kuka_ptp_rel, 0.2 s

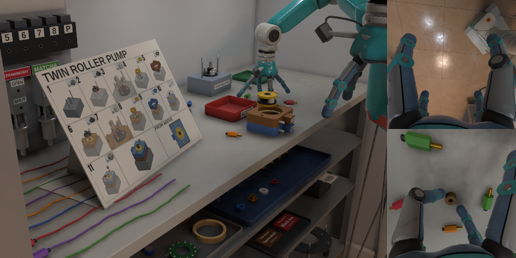R joints 73 115 -99 119 97 -59 99, 281 -544 21, 0 0 -100, 9 -100 0, 29, tips 0 -22 122, 93 0 111, 0 21 122, -92 0 112. L joints 88 69 -50 105 -72 112 -30, 418 280 265, 0 0 -100, 0 -100 0, 126, tips 0 73 123, 73 0 123, 0 -73 123, -73 0 123. Torso joints 408. Base. Camera 808 845 484, -18 -91 -37, -98 19 1

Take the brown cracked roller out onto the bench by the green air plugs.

R: PTP_REL {A1 1.69, A2 2.99, A3 3.05, A4 -1.05, A5 3.42, A6 -5.12, A7 -4.64}
R: GRIP(29.8)
R: SET_thumb({thumb_x 0.0, thumb_y -1.1, thumb_z 0.5})
R: SET_index({index_x 0.1, index_y 0.0, index_z -0.6})
R: SET_ring({ring_x -1.1, ring_y 0.0, ring_z -0.4})
L: PTP_REL {A1 0.05, A2 -0.09, A3 -0.04, A4 -0.05, A5 -0.02, A6 0.02, A7 0.04}
